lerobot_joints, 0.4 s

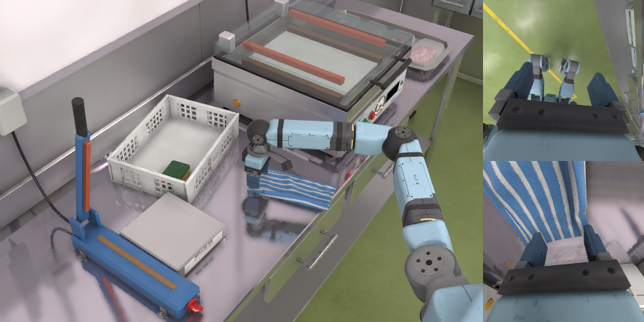R joints 64 103 -68 86 97 -87 -165, 364 -826 885, 1 2 -100, 52 85 2, 64. L joints 89 9 -64 86 87 -115 76, 575 -14 1031, 0 0 -100, 0 -100 0, 94. Torso joints 120. Camera 609 420 2071, -11 -74 -66, -99 15 1
{"right_j1.pos": 63.5, "right_j2.pos": 103.0, "right_j3.pos": -67.6, "right_j4.pos": 85.8, "right_j5.pos": 97.2, "right_j6.pos": -86.9, "right_j7.pos": -164.7, "right_grip.pos": 68, "left_j1.pos": 88.6, "left_j2.pos": 9.0, "left_j3.pos": -64.5, "left_j4.pos": 86.0, "left_j5.pos": 86.6, "left_j6.pos": -115.2, "left_j7.pos": 75.9, "left_grip.pos": 100, "t1.pos": 120.4}

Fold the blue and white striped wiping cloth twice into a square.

{"right_j1.pos": 63.3, "right_j2.pos": 102.5, "right_j3.pos": -67.2, "right_j4.pos": 78.8, "right_j5.pos": 98.8, "right_j6.pos": -87.6, "right_j7.pos": -165.0, "right_grip.pos": 45, "left_j1.pos": 88.6, "left_j2.pos": 9.0, "left_j3.pos": -64.5, "left_j4.pos": 86.0, "left_j5.pos": 86.6, "left_j6.pos": -115.2, "left_j7.pos": 75.9, "left_grip.pos": 100, "t1.pos": 120.4}
